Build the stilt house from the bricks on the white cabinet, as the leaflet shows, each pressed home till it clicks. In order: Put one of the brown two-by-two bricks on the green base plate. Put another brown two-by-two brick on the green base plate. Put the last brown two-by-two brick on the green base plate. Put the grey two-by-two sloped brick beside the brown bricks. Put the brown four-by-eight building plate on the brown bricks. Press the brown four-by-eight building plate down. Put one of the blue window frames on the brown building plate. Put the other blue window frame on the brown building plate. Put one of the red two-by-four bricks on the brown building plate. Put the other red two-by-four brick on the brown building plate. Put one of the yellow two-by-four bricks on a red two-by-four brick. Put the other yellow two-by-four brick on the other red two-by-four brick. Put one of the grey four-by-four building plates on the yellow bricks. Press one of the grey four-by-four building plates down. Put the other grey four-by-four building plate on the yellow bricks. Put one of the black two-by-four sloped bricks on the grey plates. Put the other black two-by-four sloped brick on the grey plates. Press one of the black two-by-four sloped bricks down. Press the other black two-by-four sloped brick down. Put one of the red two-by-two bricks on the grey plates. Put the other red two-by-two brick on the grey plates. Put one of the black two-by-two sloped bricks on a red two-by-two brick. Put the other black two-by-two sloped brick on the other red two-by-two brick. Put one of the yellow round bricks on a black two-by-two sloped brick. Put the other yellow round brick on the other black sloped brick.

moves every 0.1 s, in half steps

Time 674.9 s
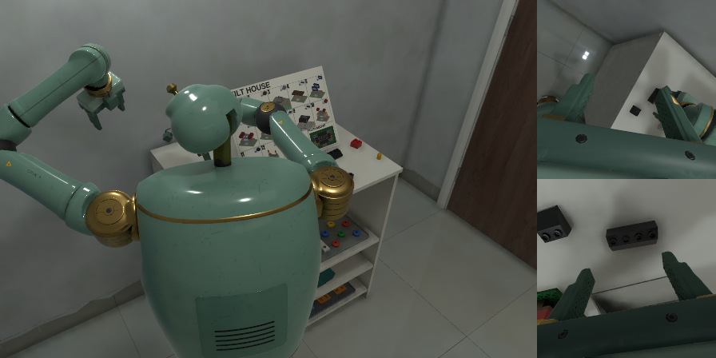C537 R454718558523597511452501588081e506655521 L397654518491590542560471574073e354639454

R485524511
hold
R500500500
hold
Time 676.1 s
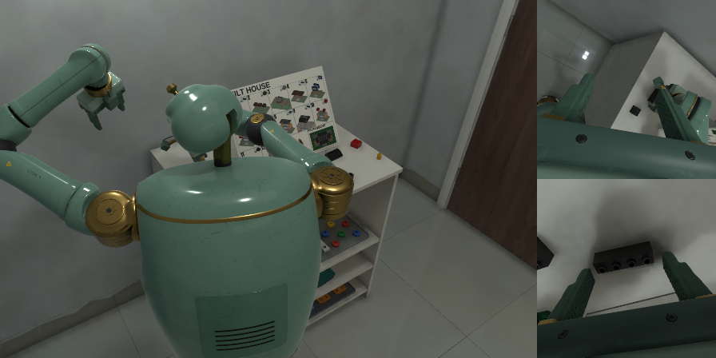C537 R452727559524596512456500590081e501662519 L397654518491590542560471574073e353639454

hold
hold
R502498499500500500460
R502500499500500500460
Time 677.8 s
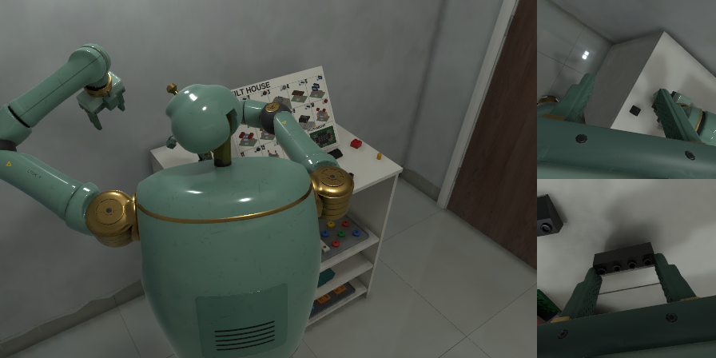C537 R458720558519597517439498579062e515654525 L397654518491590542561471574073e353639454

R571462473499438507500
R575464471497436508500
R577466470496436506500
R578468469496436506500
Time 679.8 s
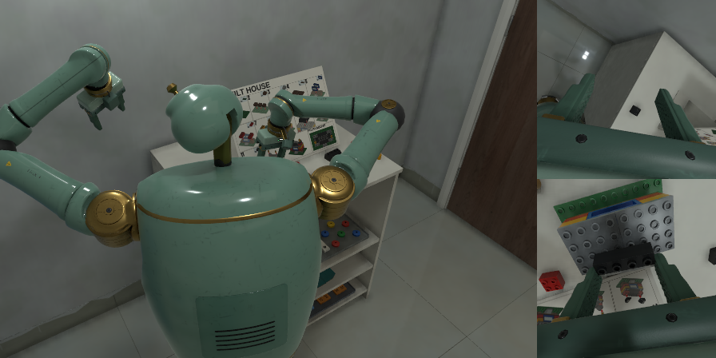C537 R507706538482598504415486449062e586647514 L397654518491590542561471574073e353639454

hold
R499502498
R498500496
R495500494
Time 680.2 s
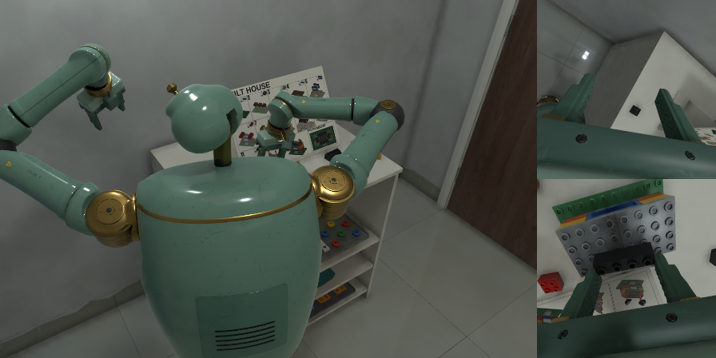C537 R507707538482598505415486449062e586647514 L397654518491590542561471574073e353639454

R496500491
R500500491
R502502490504500498500
R500504491510500498500
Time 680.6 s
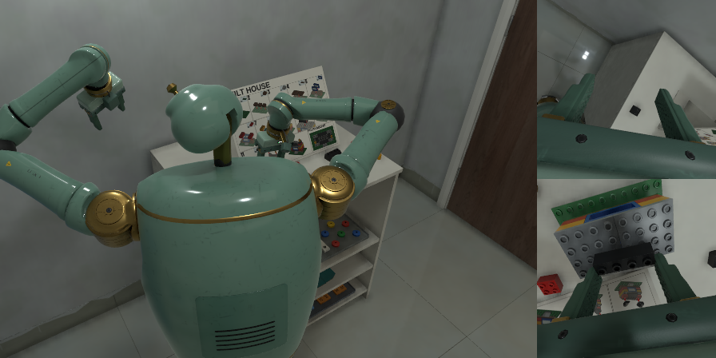C537 R506707536482598505415487449062e586647514 L397654518491590542561471574073e353639454

R499506494518500496500
R498508495522500495500
R498512496519500494500
R498516496515500495500
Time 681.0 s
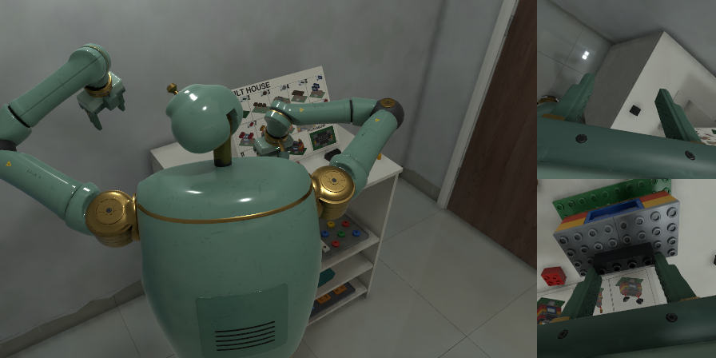C537 R506708535486597520415498448062e585646514 L397654517491590542561471574073e353639454

R501522497
R501528497
hold
R501520497
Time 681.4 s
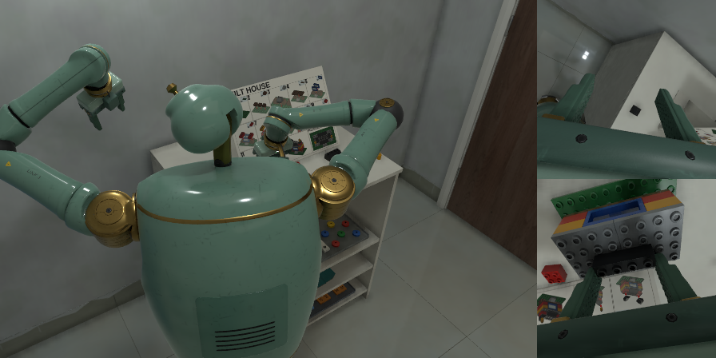C537 R506709535486596524415501448063e585646514 L397654517491590542561471574073e353639454

R501508497
R501498497
R501494497
hold
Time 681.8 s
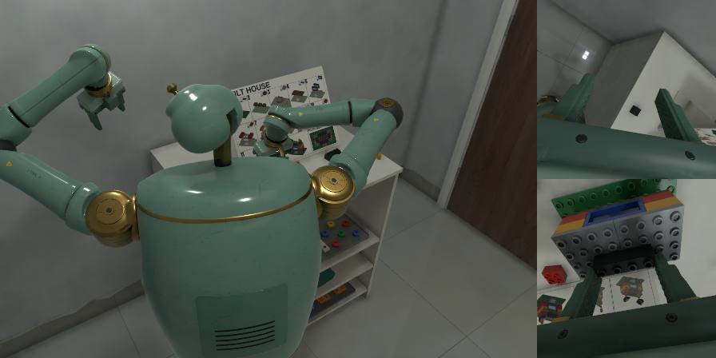C537 R506709535486596523415500448062e585646515 L397654518491590542560471574073e353639454

hold
hold
R499498498500500500514
R499498498500500500510
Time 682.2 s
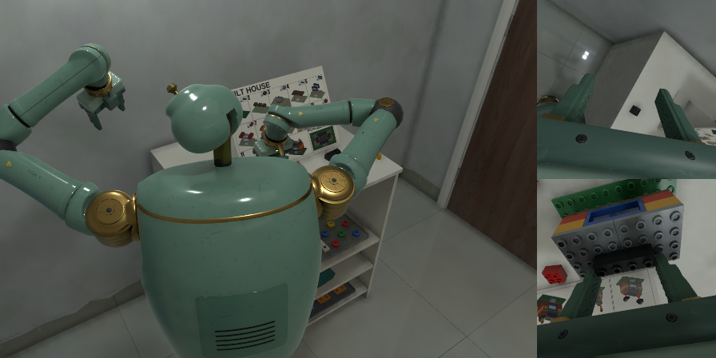C537 R506709535486596523415500448076e585646514 L397654518491590542561471574073e353639454

hold
hold
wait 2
R509474505500512500500
R516452512499524498500
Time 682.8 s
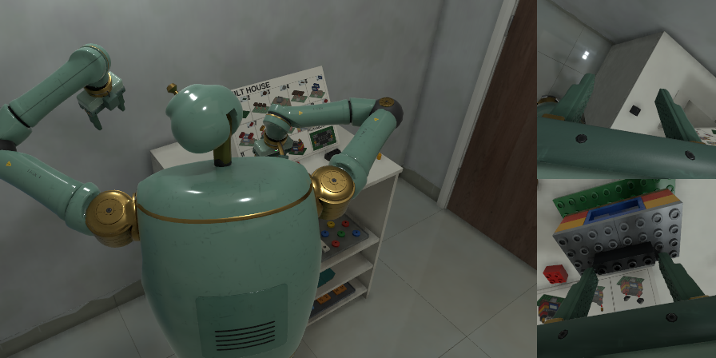C537 R507707535487596523413500451072e585645514 L397654518491590542561471574073e353639454

R530462524497542499500
R542488531495554498509
R549504537495562498500
R550506539495562498500
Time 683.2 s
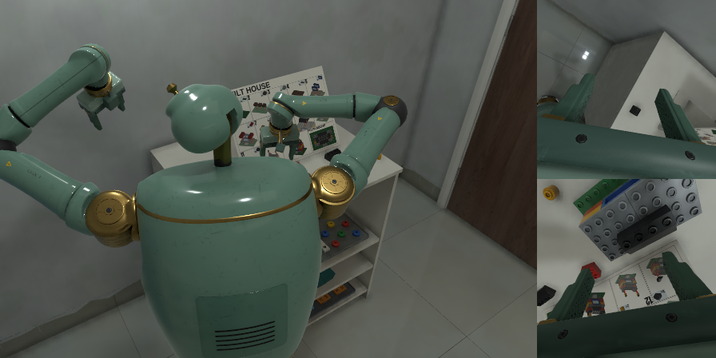C537 R515703542497597523401500484081e587643512 L397654518491590542561471574073e353639454

R547508536496562500500
R547510536496562500500
R547514536496562500500
R549514535496562502500
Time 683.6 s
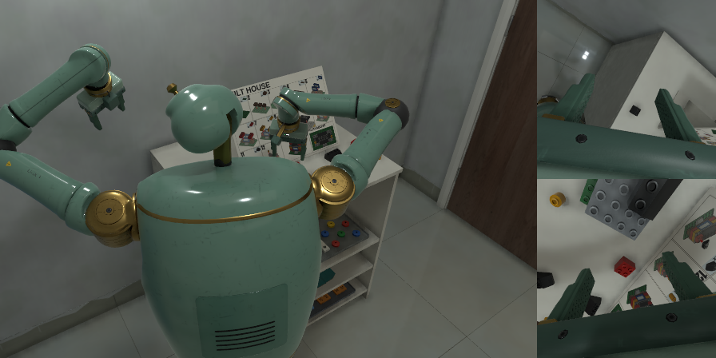C537 R525705549506598518404500529081e588645512 L397654518491590542561471574073e353639454

R549512535496562502500
R547512536497562503500
R546512534497562503500
R546510534497562503500
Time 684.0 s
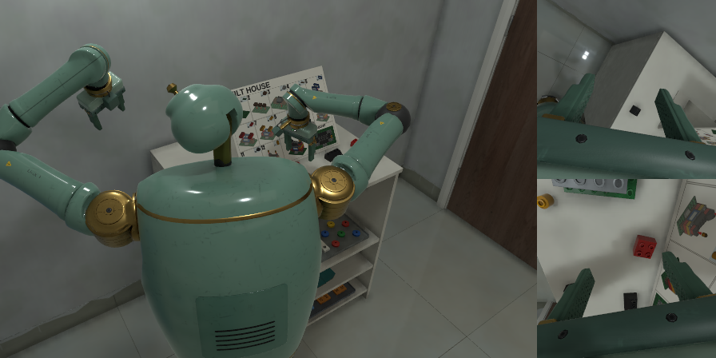C537 R535708557511599512427500568081e590648511 L397654518491590542561471574073e353639454

R544510535497562503500
R543512538498562505500
R545512537498562505500
R544512535498562505500
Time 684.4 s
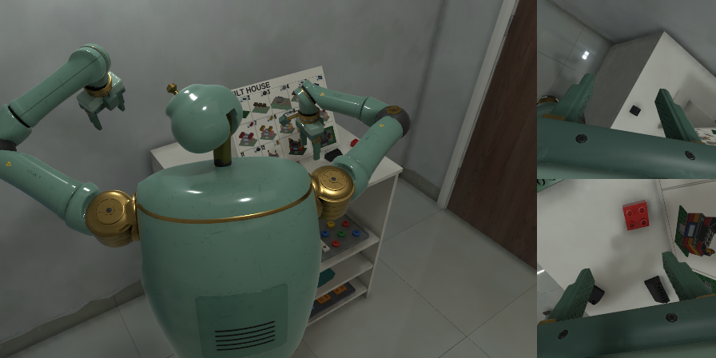C537 R544711564511599504465500594081e590651512 L397654518491590542561471574073e353639454

R544512535500562504500
R542512536502560504500
R543512538502562504500
R543510538502562505500
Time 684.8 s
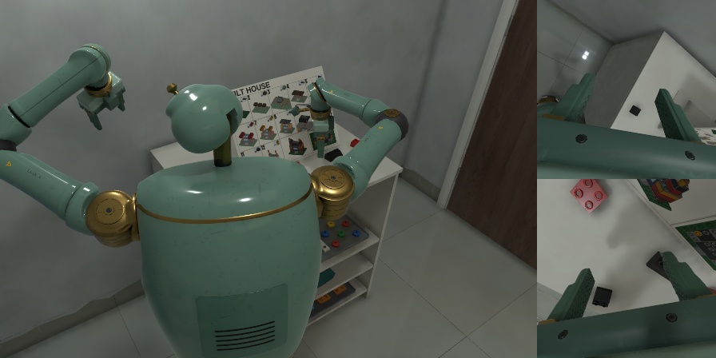C537 R553713572508600499509500600081e589654513 L397654518491590542561471574073e353639454

R543512538502562505500
R541512539502562505500
R541516539504560505500
R538518536504560505500
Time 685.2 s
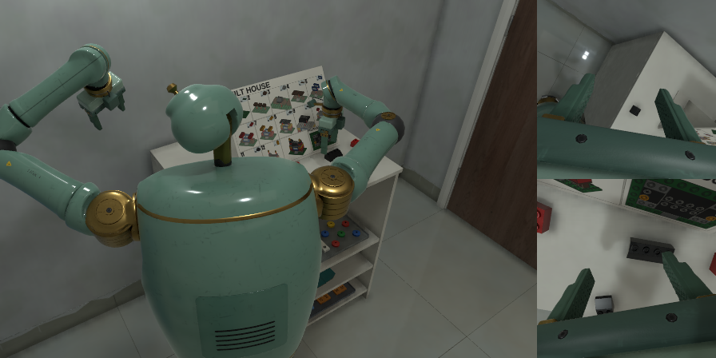C537 R562716580503600498552500585081e588657514 L397654518491590542561471574073e353639454

R535526528503556503500
R526532524505548502500
R515522513504528500500
hold
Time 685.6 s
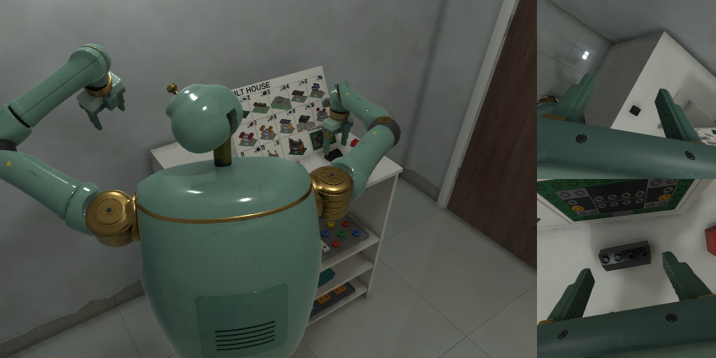C537 R567722585500600499577500563081e586661516 L397654518491590542561471574073e353639454

hold
hold
R499520498500500500500
R498536496500502500500
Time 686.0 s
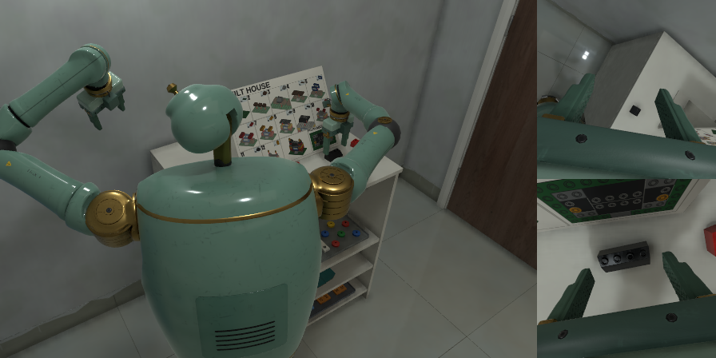C537 R567722585501600500578500563081e586662516 L397654518491590542561471574073e353639454

R498534496
R501520497
hold
hold
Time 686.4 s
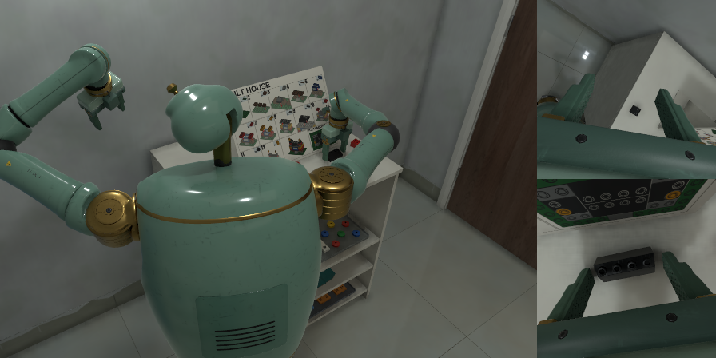C537 R567729585501600500578500562081e586665515 L397654518491590542561471574073e353639454

hold
R499498498500500500460
R499500498500500500460
R500500500500500500460
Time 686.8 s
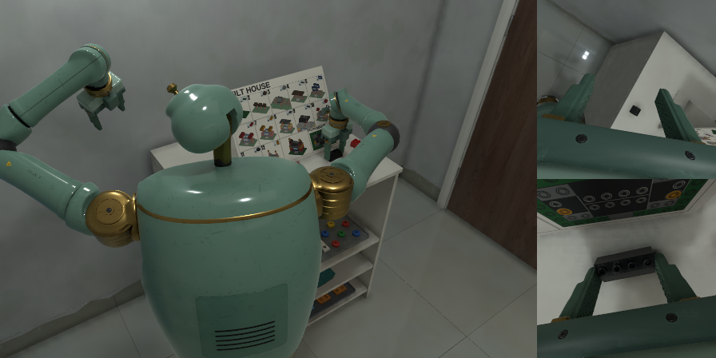C537 R567729585501600500578500562063e586664515 L397654518491590542561471574073e353639454

R500500500500500500490
R500500500500500500490
R499500498500500500490
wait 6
R490472487501500502500
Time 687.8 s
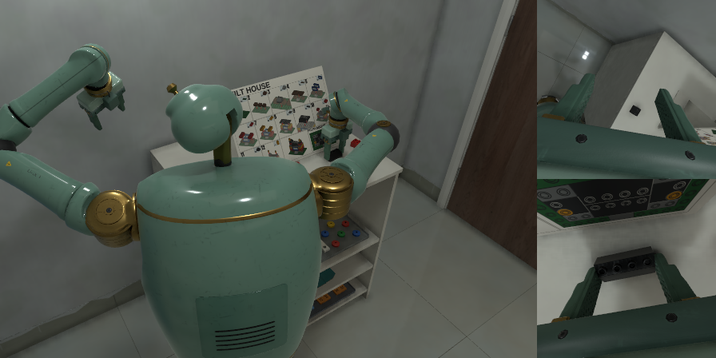C537 R567729585501600500578500562063e586664516 L397654518491590542561471574073e353639454

R477448473500502504500
R459440453500504504500
R444452437501504506500
R435460428499504507500
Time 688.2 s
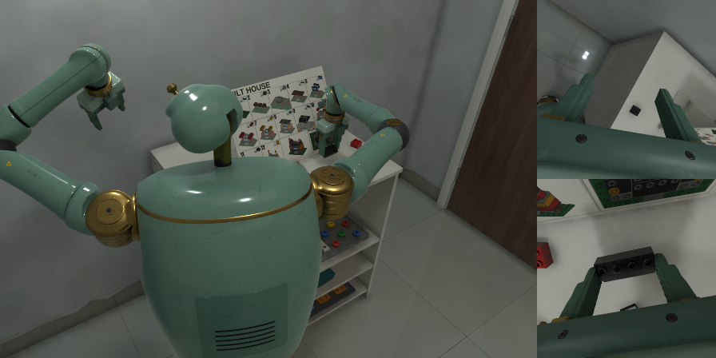C537 R559718576498600501579501561063e593660511 L397654518491590542560471574073e353639454

R434464425500504509500
R433464423500504509500
R435464422499504507500
R434464425499504507500
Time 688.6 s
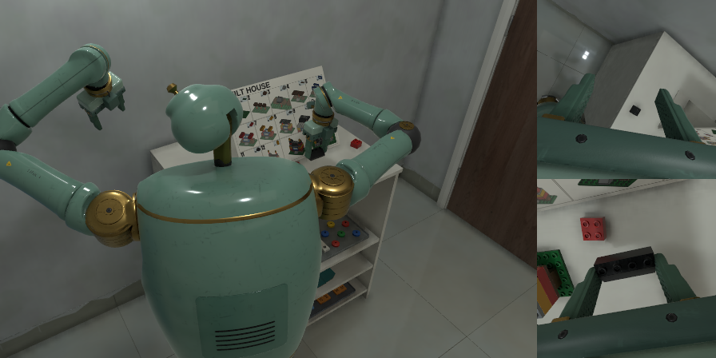C537 R545711561493600502581505558063e598659506 L397654518491590542561471574073e353639454

R434466425500504509500
R434466425500504509500e506486493
R434466425499504507500e500486500
R434466425499504507500
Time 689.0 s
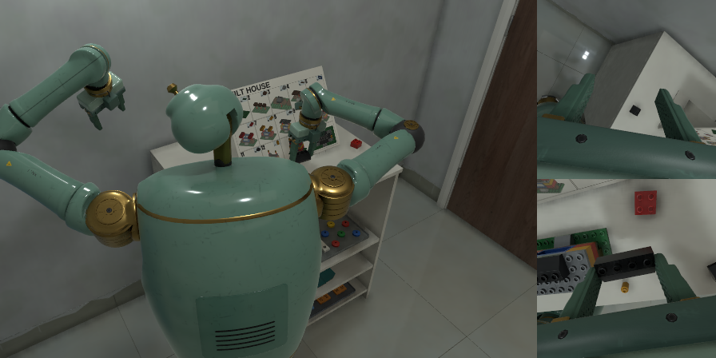C537 R533705547488599503582508556063e599657504 L397654518491590542561471574073e354639454

R434468426499504507500
R435470428501504508500
R439476431501504508500
R451494445
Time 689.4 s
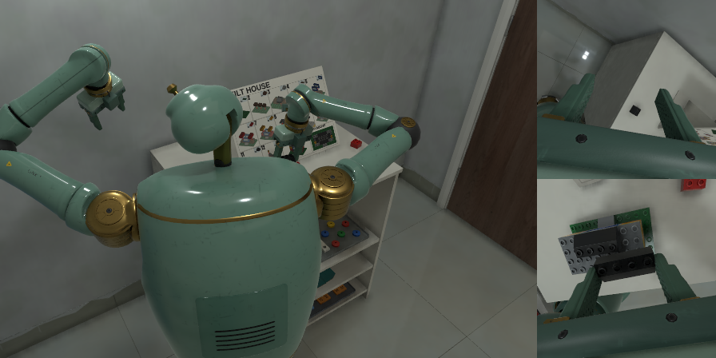C537 R520699533484599504584511554063e596656507 L397654518491590542561471574073e354639454

R465510461498502505500
R482510480
R494502492
hold
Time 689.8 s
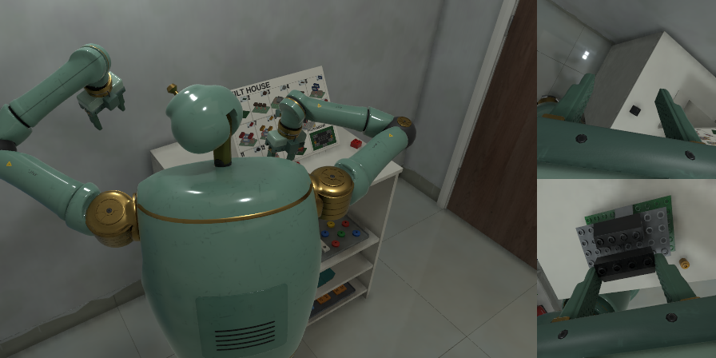C537 R514700526481598504584514553063e594657509 L397654518491590542561471574073e354639454

hold
R499514498502500499500
R497526497
R495530498
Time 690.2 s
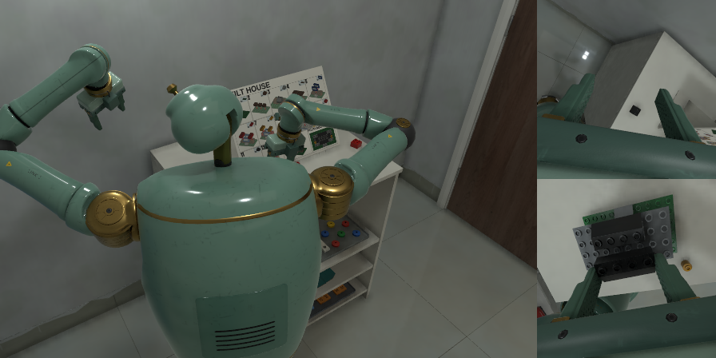C537 R513704526481598505584513553063e594658509 L397654518491590542561471574073e353639454

R493526499
R495518498
R497510499
R498506501
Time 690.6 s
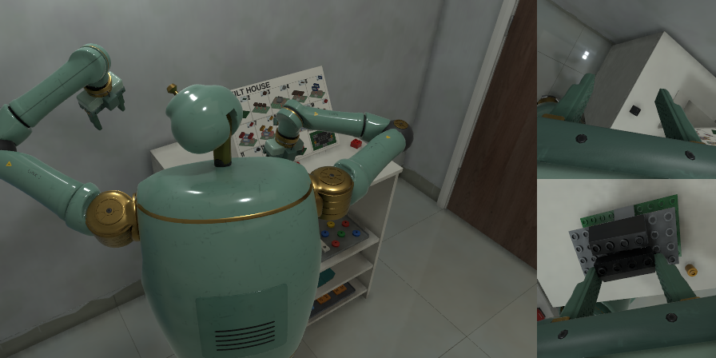C537 R512707526482598505584513553063e593660510 L397654518491590542561471574073e353639454

R497504499
R497502497
R494500496
R493500499
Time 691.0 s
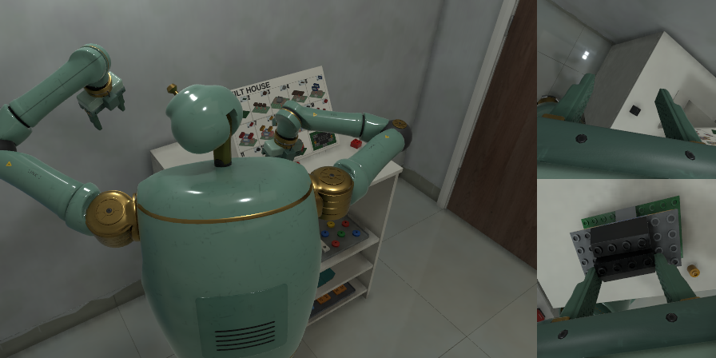C537 R511708525482598505584513553063e593660511 L397654518491590542561471574073e353639454

R493500503
R493504503500500496500
R494506501500500489500
R494506501497500484500
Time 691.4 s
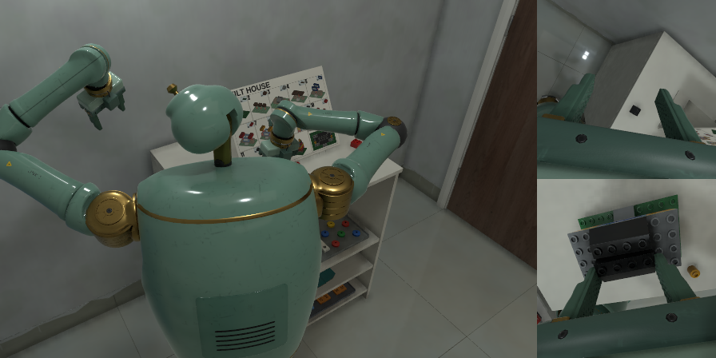C537 R510708526487599504585509553062e590660513 L397654518491590542561471574073e353639454

R496508502494500481500
R498512501496500480500
R498518501496500482500
R498524501
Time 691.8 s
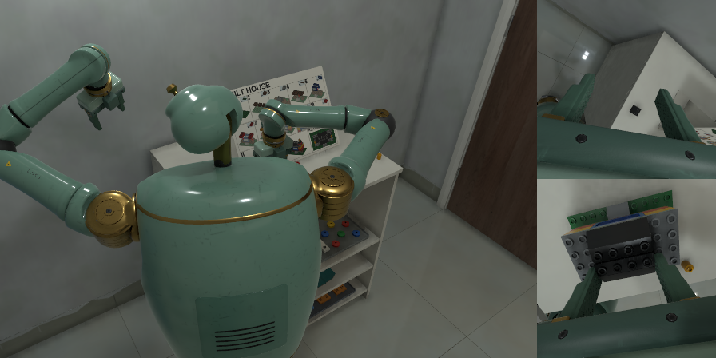C537 R510709526500600501585499552063e582657518 L397654517491590542561471574073e353639454

R500528500
R500526500
R502518499
R502508499
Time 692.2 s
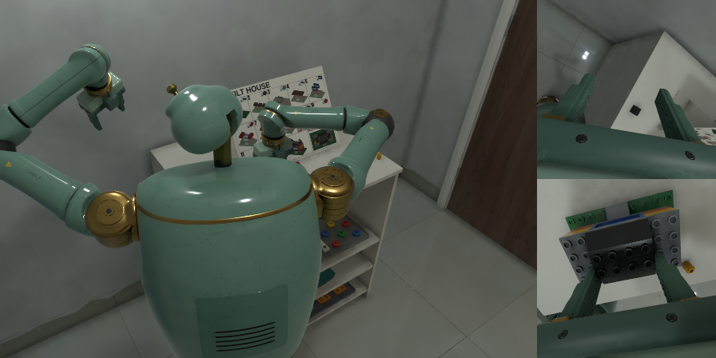C537 R509710526500600501585499552063e582657518 L397654517491590542561471574073e354639454

R502498499
R502496499
hold
hold
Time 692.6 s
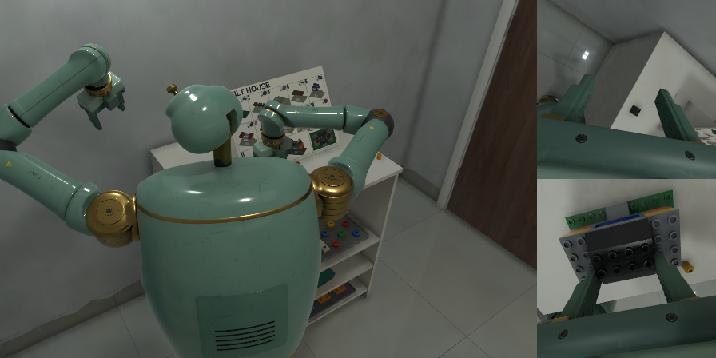C537 R510710526500600501585499552063e582657518 L397654518491590542560471574073e353639454

R499498498
R499498498500500500514
R499498498500500500510
hold
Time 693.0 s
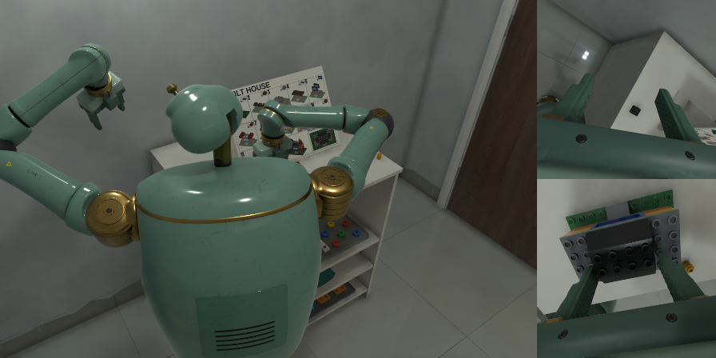C537 R509710526500600501585499552073e581657518 L397654518491590542561471574073e353639454

hold
R502496499
R502476499
R500458500
R496462506
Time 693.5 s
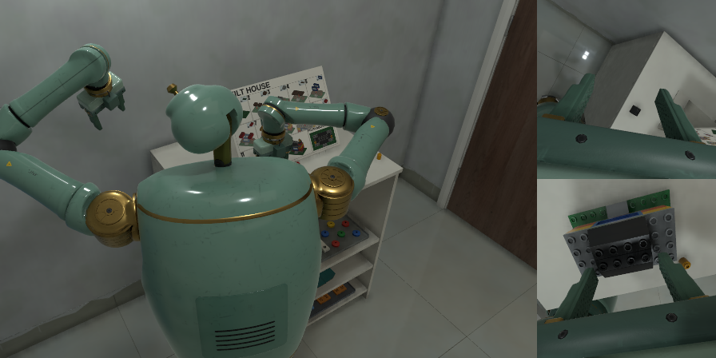C537 R510705526500600501585500552073e582654518 L397654518491590542561471574073e353639454

R492480512498500501465
R489496516
R489504516
R492510508499500498500
